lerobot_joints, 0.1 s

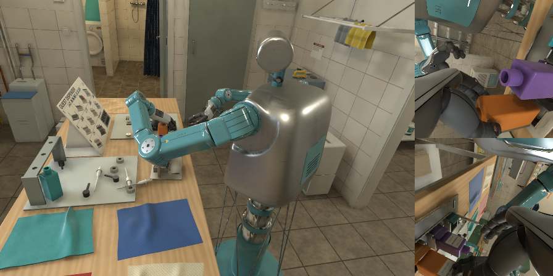R joints 65 35 -72 116 90 -35 -95, 414 59 183, 59 65 -49, -74 67 1, 68, tips 15 5 124, 21 88 125, 4 88 126. L joints 57 34 -37 83 98 -91 -110, 511 158 147, 39 -38 -84, 70 71 0, 41, tips 15 -17 124, 24 -73 125, 6 -73 125. Torso joints 357. Base. Camera -350 876 740, 55 -68 -49, -75 -66 8
{"right_j1.pos": 65.0, "right_j2.pos": 35.1, "right_j3.pos": -71.7, "right_j4.pos": 115.7, "right_j5.pos": 90.1, "right_j6.pos": -35.4, "right_j7.pos": -95.2, "right_grip.pos": 70, "right_thumb_x.pos": 14.6, "right_thumb_y.pos": 5.3, "right_thumb_z.pos": 124.4, "right_index_x.pos": 21.2, "right_index_y.pos": 87.9, "right_index_z.pos": 125.4, "right_middle_x.pos": 3.5, "right_middle_y.pos": 87.7, "right_middle_z.pos": 125.5, "left_j1.pos": 56.9, "left_j2.pos": 34.4, "left_j3.pos": -36.6, "left_j4.pos": 83.1, "left_j5.pos": 98.3, "left_j6.pos": -91.3, "left_j7.pos": -109.7, "left_grip.pos": 42, "left_thumb_x.pos": 14.6, "left_thumb_y.pos": -17.3, "left_thumb_z.pos": 124.2, "left_index_x.pos": 23.7, "left_index_y.pos": -72.8, "left_index_z.pos": 125.2, "left_middle_x.pos": 6.4, "left_middle_y.pos": -73.1, "left_middle_z.pos": 125.2, "t1.pos": 357.2, "forward.pos": 0.0, "left.pos": 0.0, "turn_left.pos": 0.0}

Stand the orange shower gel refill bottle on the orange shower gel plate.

{"right_j1.pos": 65.0, "right_j2.pos": 35.1, "right_j3.pos": -71.7, "right_j4.pos": 115.7, "right_j5.pos": 90.1, "right_j6.pos": -35.4, "right_j7.pos": -95.1, "right_grip.pos": 70, "right_thumb_x.pos": 14.7, "right_thumb_y.pos": 5.2, "right_thumb_z.pos": 124.4, "right_index_x.pos": 21.2, "right_index_y.pos": 87.8, "right_index_z.pos": 125.4, "right_middle_x.pos": 3.6, "right_middle_y.pos": 87.2, "right_middle_z.pos": 125.5, "left_j1.pos": 56.6, "left_j2.pos": 34.6, "left_j3.pos": -36.4, "left_j4.pos": 83.0, "left_j5.pos": 97.9, "left_j6.pos": -90.7, "left_j7.pos": -110.2, "left_grip.pos": 27, "left_thumb_x.pos": 15.3, "left_thumb_y.pos": -36.3, "left_thumb_z.pos": 120.3, "left_index_x.pos": 22.9, "left_index_y.pos": -63.7, "left_index_z.pos": 123.6, "left_middle_x.pos": 5.7, "left_middle_y.pos": -63.7, "left_middle_z.pos": 122.4, "t1.pos": 357.2, "forward.pos": 0.0, "left.pos": 0.0, "turn_left.pos": 0.0}
